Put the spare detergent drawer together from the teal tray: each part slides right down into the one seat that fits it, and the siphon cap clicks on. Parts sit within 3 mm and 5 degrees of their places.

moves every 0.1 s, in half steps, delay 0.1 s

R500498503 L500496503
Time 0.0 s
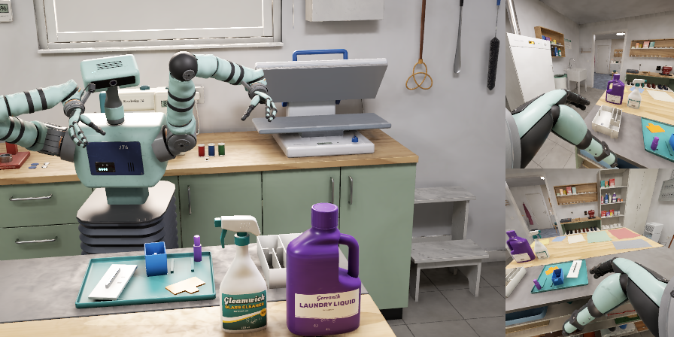C517 R381609711572566477464507407080t513490603i518589604m503589605e290594715 L502600733463566434420513559080t513510603i518411604m503411605e447560735

R498492504e496494505 L498492504
R499482506e491476517 L499482506e493482511
R498470507497500500500e485458527 L498470507497500500500e489464519
R498458507e483448531 L497460510e489452521
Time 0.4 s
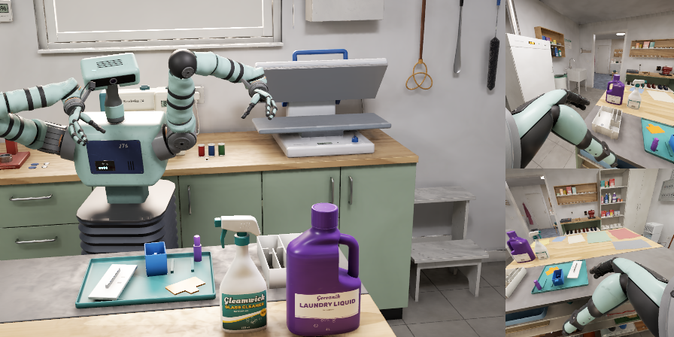C517 R381607711572566477464507407080t513490603i518589604m503589605e289591717 L502597734462566434420513559080t513510603i518411604m503411605e447558736

R498448507e485444532 L499450508e486448521
R498442504e486444531 L500442503e480450520
R498450501e490452526 L498448501e484454515
R499458498e493456521 L497458500e490458510
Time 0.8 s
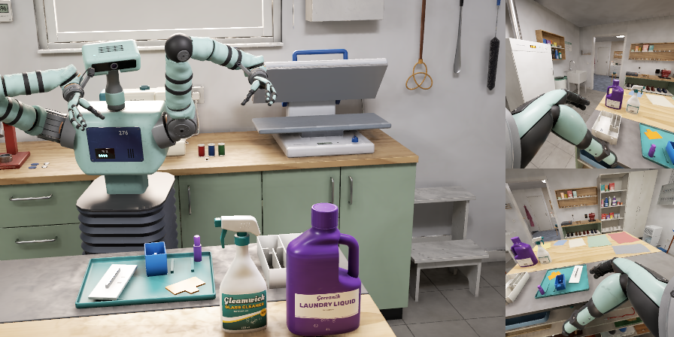C517 R381595712572566476464506407080t513490603i518589604m503589605e286579724 L502586735462565434420514559080t513510603i518411604m503411605e444546742

R500460500e494458518 L499460498e492458509
R498458501e494458518 L500456500e491456512
R498456504e494456518 L500456503e493456511
R498458504e495456516 L498458504e493456511
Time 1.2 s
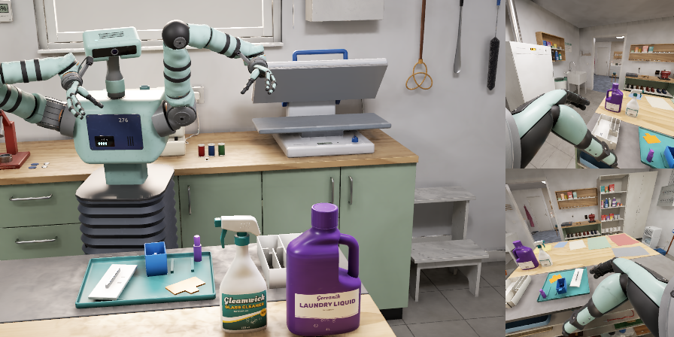C517 R381588712572566477464506407080t513490603i518589604m503589605e284569729 L502578734463565434420514559080t513510603i518411604m503411605e442536745

R498460501e495458514 L500458503e495458509
R500458500e495458514 L500458500e493458508
R499458498e495458514 L499458498e492458509
R499458498e495458514 L497456500e493458511
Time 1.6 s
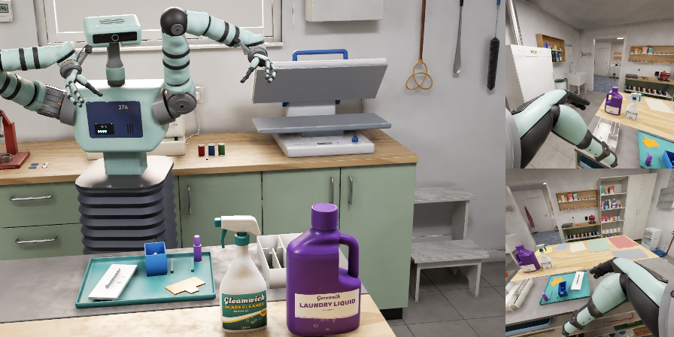C517 R381577712572566477464506407080t513490603i518589604m503589605e283559732 L502568734463565434420514559080t513510603i518411604m503411605e441527748

R498460501e497460512 L498458501e495458509
R498462501e497460510 L500462503502500499500e496458508
R498468501502500499500e497462510 L498468501e499458506
R498480501e498472507 L500480500e499470506
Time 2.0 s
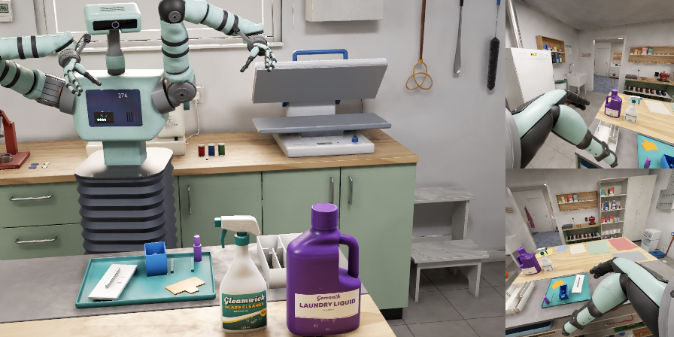C517 R381569711572565477464506407080t513490603i518589604m503589605e283550735 L502560734463566434420514559080t513510603i518411604m503411605e439517750

L500492500e500488503
R500498500 Le498500501
hold
hold
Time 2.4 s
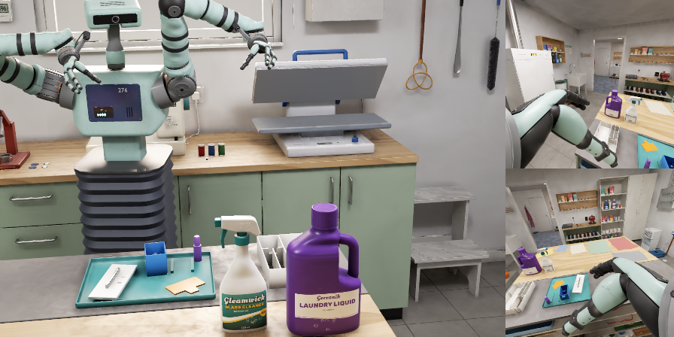C517 R381568711572565477464507407080t513490603i518589604m503589605e282546736 L502559733463566434420514559080t513510603i518411604m503411605e440513751

L498494504
hold
B501505503
B503512507
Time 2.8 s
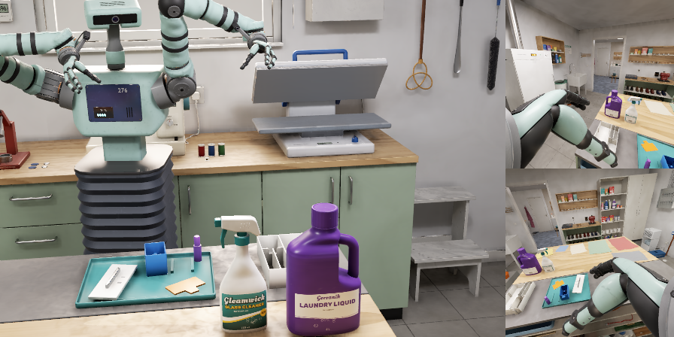C517 R381568711572565477464507407080t513490603i518589604m503589605e282546736 L502559734463566434420514559080t513510603i518411604m503411605e439513751

B505520511
B507527516
B510535521
B511542524
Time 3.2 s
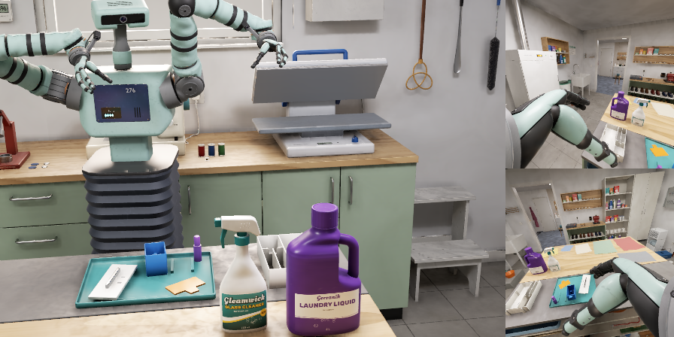C517 R393568709573565480468507406080t513490603i518589604m503589605e293546730 L514558736466566433418514555080t513510603i518411604m503411605e449513750

B512548527
B513553531
B514558534
B515562536
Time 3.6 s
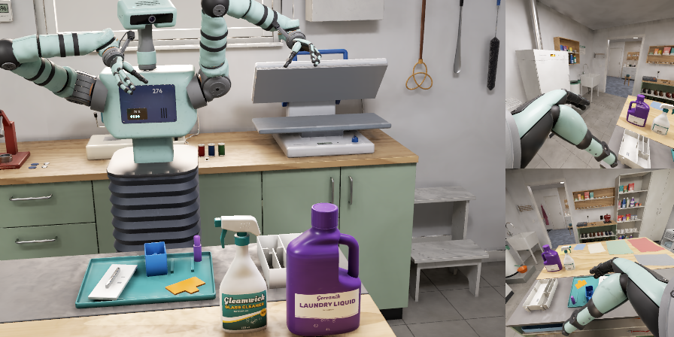C517 R424568704575565487476507403080t513490603i518589604m503589605e319546718 L541559742472566430413514548080t513510603i518411604m503411605e473513751

B516565538
B516567539
B516568539
B516568539
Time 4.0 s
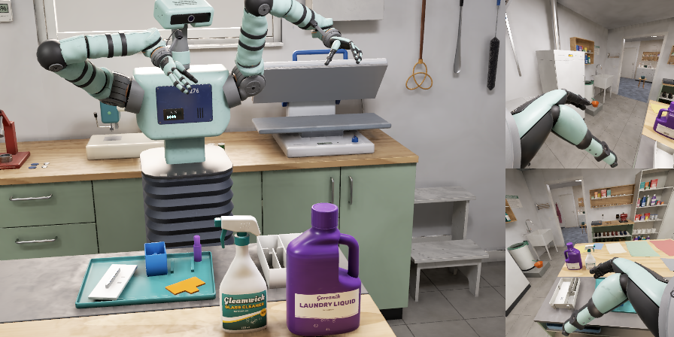C517 R458568703575565494486507401080t513490603i518589604m503589605e357546704 L572559752479566428409514539080t513510603i518411604m503411605e507513755

B516567539
B516565538
R495496504 L495496504 B515562536
B514559534
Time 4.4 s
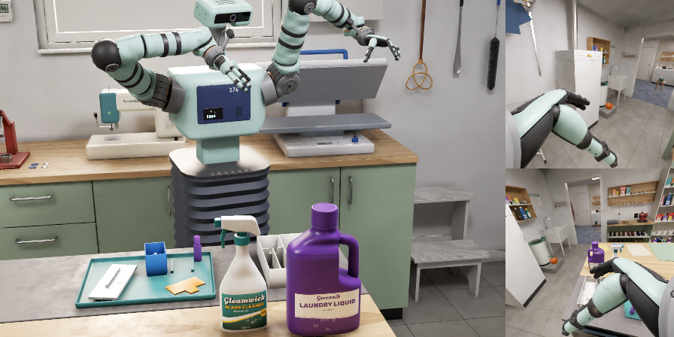C517 R504568707575566504500507400080t513490603i518589604m503589605e398546695 L610559771488566425405514527080t513510603i518411604m503411605e540513764

R494496502500500500500 B514554531
L494494502500500500500 B512548528
B511543525
B509536521
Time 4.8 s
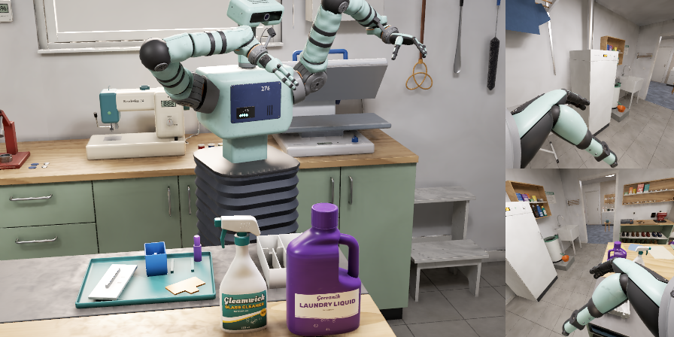C517 R535568713574566511509507401080t513490603i518589604m503589605e432546692 L635559786495566425402513518080t513510603i518411604m503411605e567513773

B507528516
B505521512
B504513507
hold
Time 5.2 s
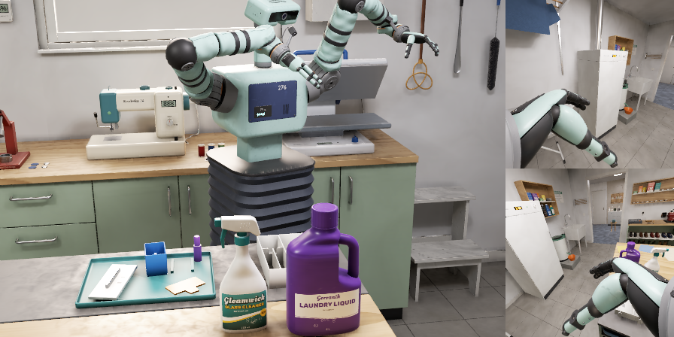C517 R550568717574566515513507401080t513490603i518589604m503589605e450546691 L646559795499566425402513513080t513510603i518411604m503411605e581513779

hold
hold
hold
hold
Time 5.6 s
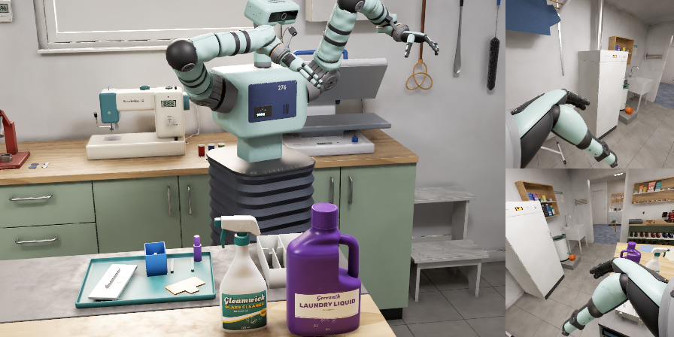C517 R550568716574565515513507401080t513490603i518589604m503589605e452546691 L645558795499566425402514513080t513510603i518411604m503411605e582513780

hold
hold
hold
hold
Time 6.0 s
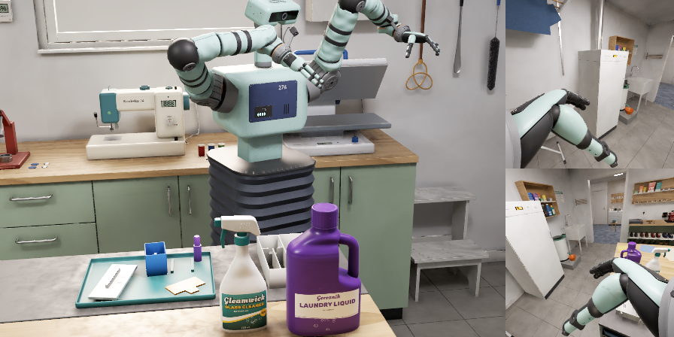C517 R551568717574566515513507401080t513490603i518589604m503589605e452546691 L646559795499566425402513513080t513510603i518411604m503411605e583513780

hold
R497498502502500499500
R503502508508498497500
R511508517519496495500e505516491
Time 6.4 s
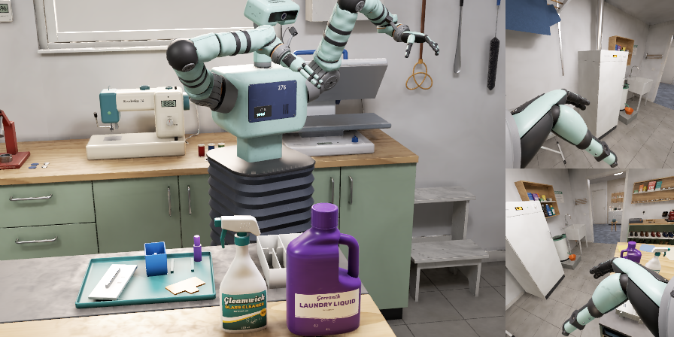C517 R550568717574565516514508401080t513490603i518589604m503589605e452546691 L646559795499566425402513513080t513510603i518411604m503411605e582513780

R515514526534494491500e506524488
R518518536549494488500e506536482
R521518547566494484500e510552477
R521514557585494482500e510568474
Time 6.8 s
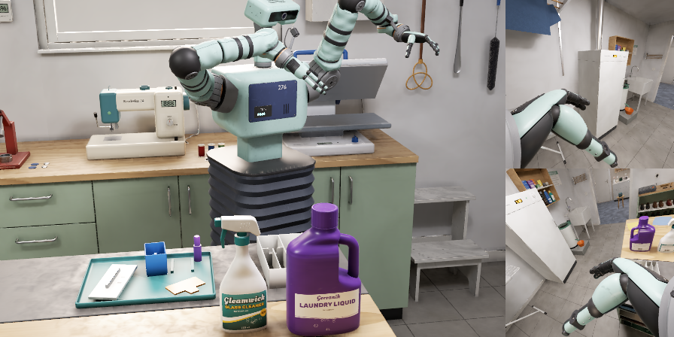C517 R555571724578551536519536409080t513490603i518589604m503590605e454551688 L646559795499566425402513513080t513510603i518411604m503411605e582513780

R520502561602496481500e506576475
R517486561620498482500e502592476
R511466550639498483500e498604481
R504446528655500488500e495620486
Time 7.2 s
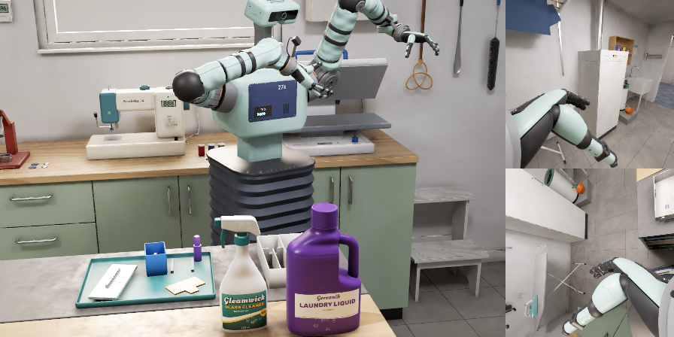C517 R559569736580499559528589464080t513490603i518589604m503590605e456567683 L646559795499566425402513513080t513510603i518411604m503411605e583513780

R495428494668500491500e492630496
R486420453681498491500e483638508
R475426406691492491500e479644522
R461444358696488484500e474646538
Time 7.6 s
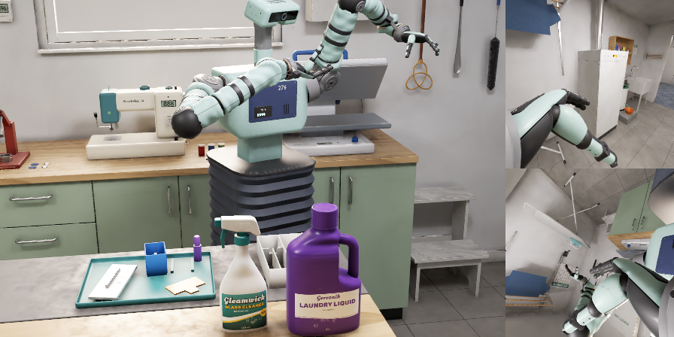C517 R558553728579440512532558575080t513490603i518589604m503590605e454593682 L646559795499566425402513513080t513510603i518411604m503411605e582513780

R443478316698486475500e469648555
R422524289694486463500e466642570
R402574280686492449500e463632582
R381624286677502438500e461618594
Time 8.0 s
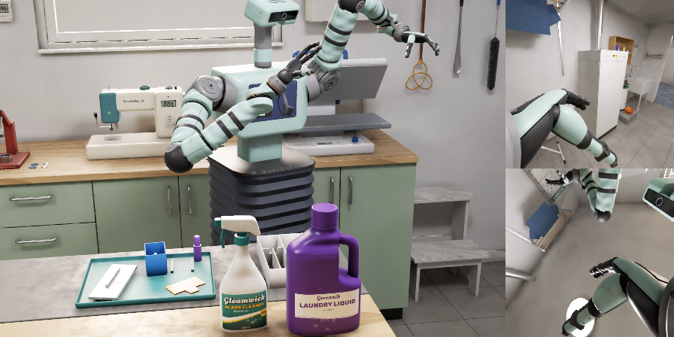C517 R544555686572466440519426564080t513490603i518589604m503590605e446621692 L646559795499566425402513513080t513510603i518411604m503411605e582513780

R364666312661514427500e462602604
R346698348645528423500e462588608
R338712393626540424500e466572605
R337714437610550432500e469556603
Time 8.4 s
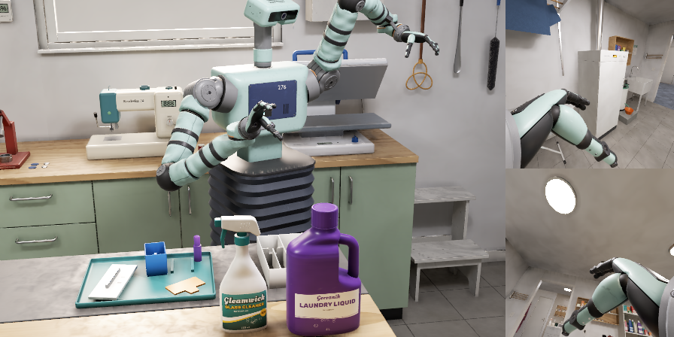C517 R514593648561517423469415457080t513490603i518589604m503590605e436643713 L646559795499566425402513513080t513510603i518411604m503411605e583513780

R342702476593556440500e474542597
R352680506576558451500e480532589
R370652528562556462500e485524578
R391622539548550470500e489516564
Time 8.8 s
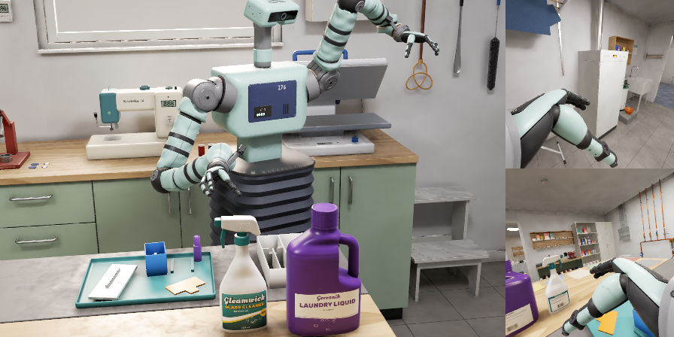C517 R480635642544546423423475441080t513490603i518589604m503590605e428652735 L646559795499566425402513513080t513510603i518411604m503411605e582513780

R412592540535542480500e491510550
R437562534524530489500e496506534
R463534521515518493500e500504520
R485512509e505502506
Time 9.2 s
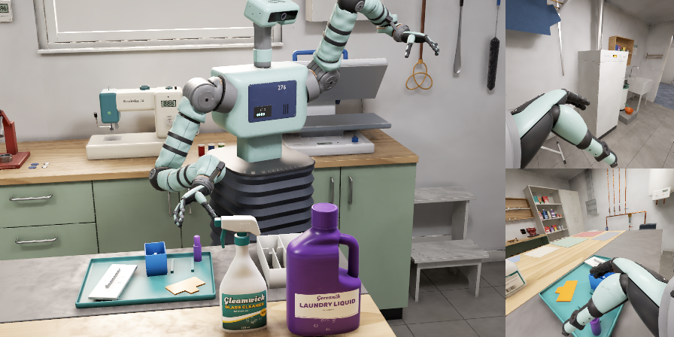C517 R462654649531558425408498461080t513490603i518589604m503590605e424654746 L646559795499566425402513513080t513510603i518411604m503411605e582513780

R497500502503504500500e504502499
hold
hold
hold
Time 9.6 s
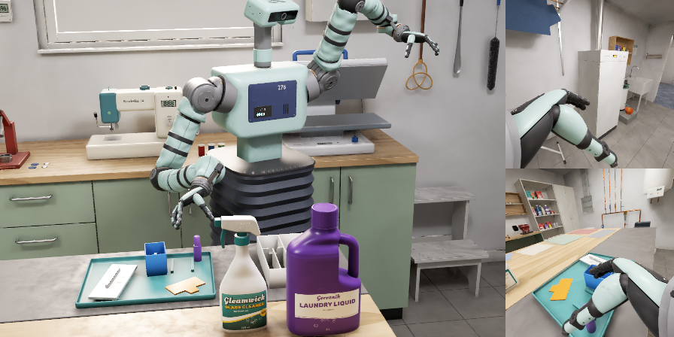C517 R461655649530560425407500463080t513490603i518589604m503590605e425654747 L646559795499566425402513513080t513510603i518411604m503411605e582513780

hold
R500494503
hold
R500494503
hold
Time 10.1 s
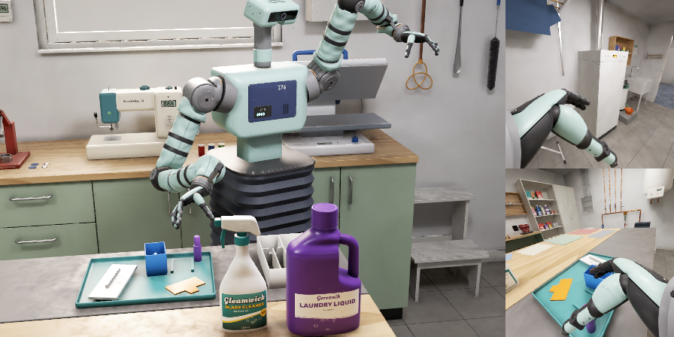C517 R462655650529560425407500463080t513490603i518589604m503590605e425654747 L646559795499566425402513513080t513510603i518411604m503411605e582513780

hold
R498506501t500502501i500498501m500498500
R498514501t500507501i500493501m500492500e504504512
R498508501t500511501i500489501m500488500e506504511
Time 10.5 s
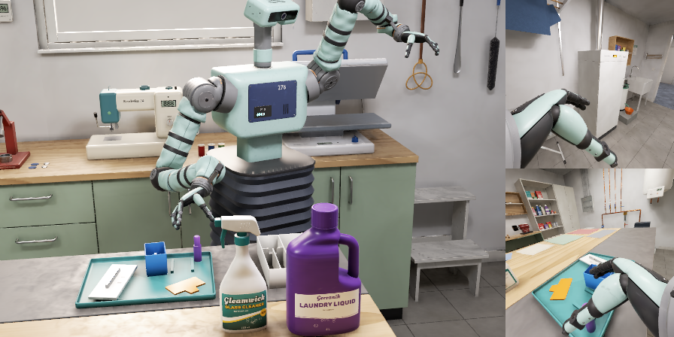C517 R462655650529560425407500463080t513490603i518589604m503589605e425654747 L646559795499566425402513513080t513510603i518411604m503411605e582513780

R498500501t500512500i500488500m500488500e502502503
Rt500512500i500489500m500488500e500502500
Rt500512500i500489500m500488500
Rt500513500i500488500m500488500
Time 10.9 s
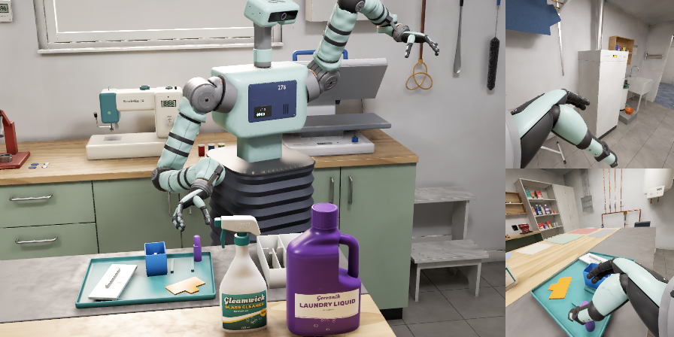C517 R461657650529560425407500463054t513505604i518573605m504573605e426655749 L646559795499566425402513513080t513510603i518411604m503411605e582513780

Rt500507500i500497500m500499500
Rt501520496i500489498m500495498
Rt500502500i500496500m500496500
Rt500508499i500492499m500495500
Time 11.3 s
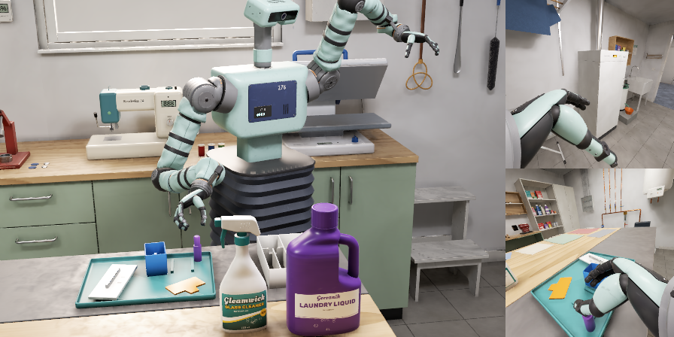C517 R461657650529560425407500463029t513522603i518561605m504565604e426655748 L646559795499566425402513513080t513510603i518411604m503411605e582513780

R501500502t499494502i500502501m500500501
R503512500m500499500
R503524500e510506513
R503532500t500498500i500501500m500499500e518510519
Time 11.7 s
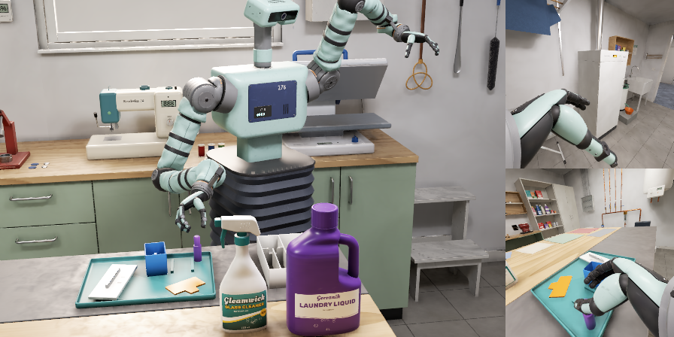C517 R462659649529560425407500463031t512518605i518561606m504562605e426655749 L646559795499566425402513513080t513510603i518411604m503411605e582513780

R501532502e512508516
R498528501
R498522501
R501512502
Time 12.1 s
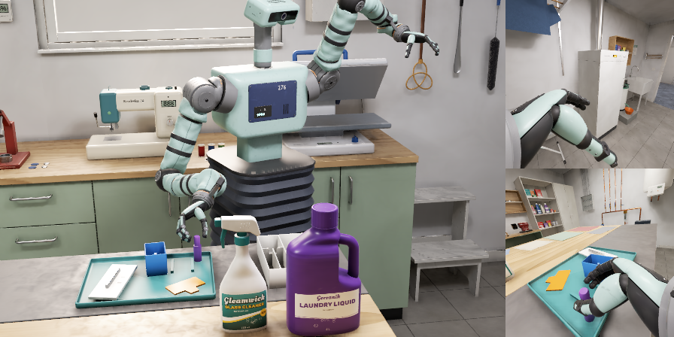C517 R462666649529560425407500463032t512517605i518562605m504562605e428657752 L646559795499566425402513513080t513510603i518411604m503411605e582513780

hold
hold
R498496501t500504500i500497500m500498500
Rt500506500i500495500m500495500
Ri500495500
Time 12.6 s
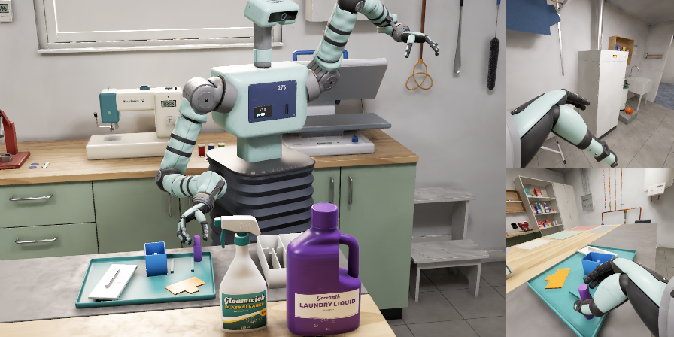C517 R462667649529560425407500463031t512518605i518561605m504561605e428657752 L646559795499566425402513513080t513510603i518411604m503411605e582513780

Rt500505500i500494500m500495500
Rt500505500i500494500m500495500
Rt500505500i500494500m500495500
Rt500505500i500494500m500495500
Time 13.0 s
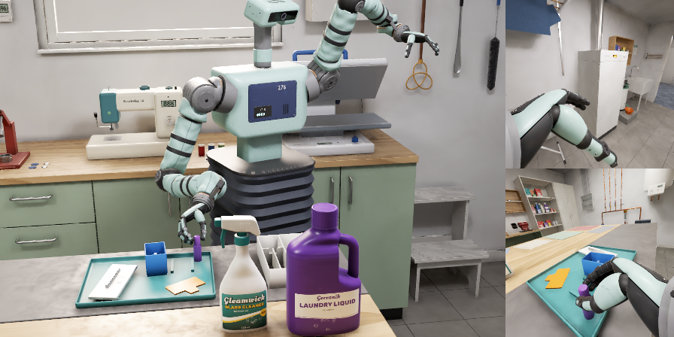C517 R462667649529560425407500463017t512524605i518554606m504555605e428657752 L646559795499566425402513513080t513510603i518411604m503411605e582513780

Rt500500499i500499500m500495500
Rt500500499m500495500
Rt500505499i500496499m500500499
Rt501510498i500493498m500500499
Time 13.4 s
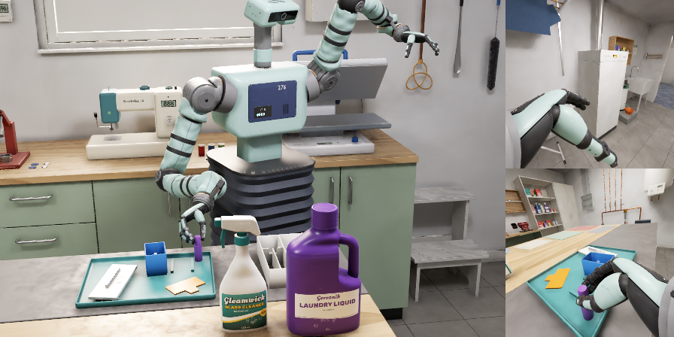C517 R462667649529560425407500463014t512524605i518552606m504550606e428657752 L646559795499566425402513513080t513510603i518411604m503411605e582513780

Rt501514497i500491498m500499499
Rt501514496i499490497m500497499
hold
Rt502512496
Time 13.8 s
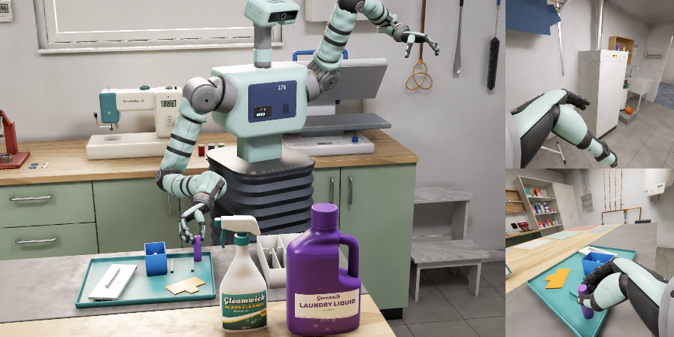C517 R462667649529560425407500463011t512527605i518551606m504551605e428657752 L646559795499566425402513513080t513510603i518411604m503411605e582513780

hold
hold
R500474503
R500452503498502501500
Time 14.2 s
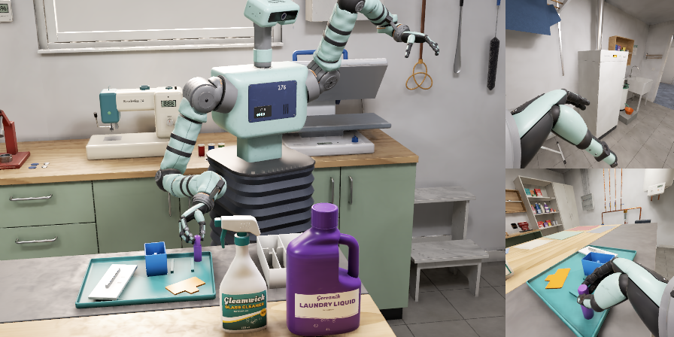C517 R462667649529560425407500463011t512527605i518551606m503551605e428657752 L646559795499566425402513513080t513510603i518411604m503411605e582513780

R502440499497506502500e518504484
R499438493494514505500e529506475
R488456484492530506500e555514470
R473472475492546506500e584518468
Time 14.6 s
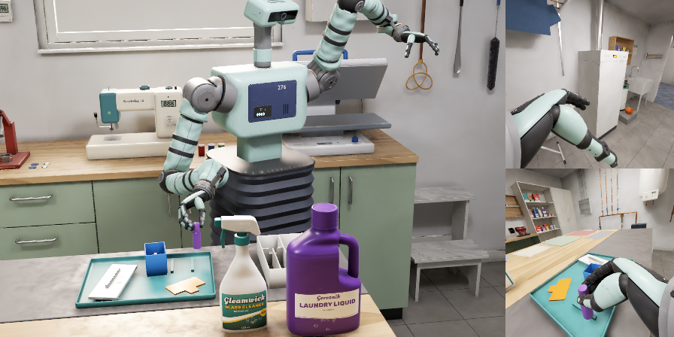C517 R462656649524558423405497468011t512527604i518551606m503551605e433658749 L646559795499566425402513513080t513510603i518411604m503411605e582513780

R453468468497554502500
R435462465506554498500
R423478463512550493500
R422496465514546492500e543480431
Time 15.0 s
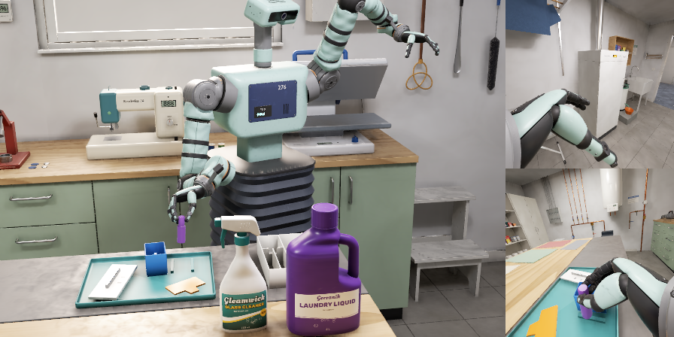C517 R451649641494558419400495504011t512527604i518551606m503550605e450660739 L646559795499566425402513513080t513510603i518411604m503411605e582513780

R435504472511536494500
R454506483508524497500
R474502492505512496500
R492498499502504499500
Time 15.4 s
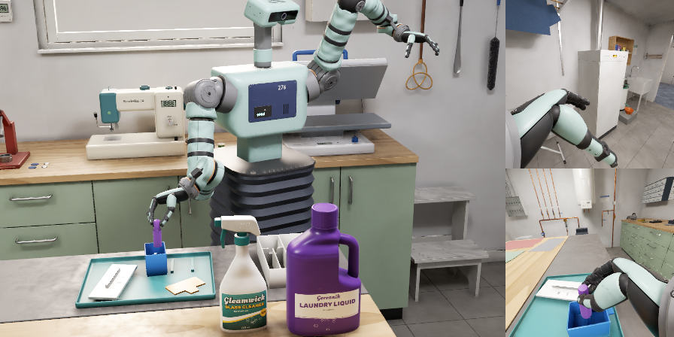C517 R436650635477565428405499530011t512527604i518551606m503550605e457656727 L646559795499566425402513513080t513510603i518411604m503411605e582513780

hold
hold
R498498501
R497502502
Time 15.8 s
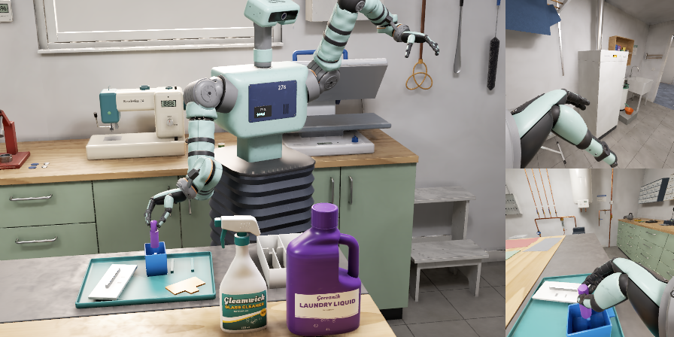C517 R435650634476566429405499531011t512527604i518551606m503550605e457655726 L646559795499566425402513513080t513510603i518411604m503411605e582513780

R496506505500500497500
R498508507t502511497i499489496
R499508506502500499500
R498508504502500499500
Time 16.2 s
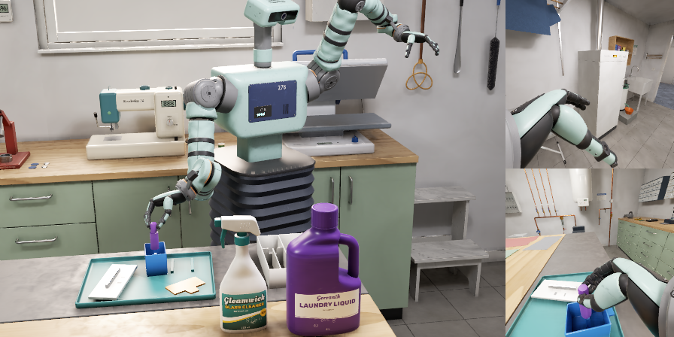C517 R435652635477567429405500531010t512527604i518551606m503550605e457656727 L646559795499566425402513513080t513510603i518411604m503411605e582513780

R497508502
R498508501
R498508501
R500508503
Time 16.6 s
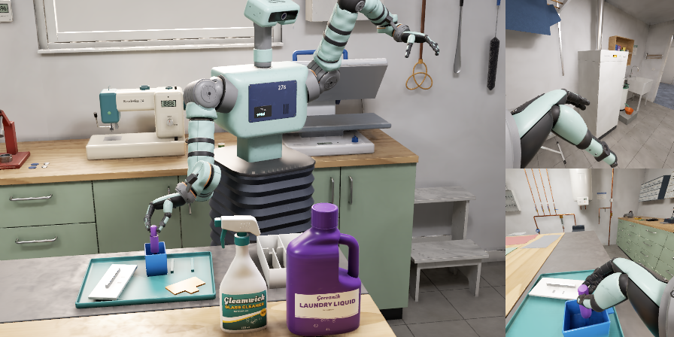C517 R434654635477567430405500532011t512527605i517551606m503550605e457656728 L646559795499566425402513513080t513510603i518411604m503411605e582513780

R500508503
R500508503
R500510503
R500510503
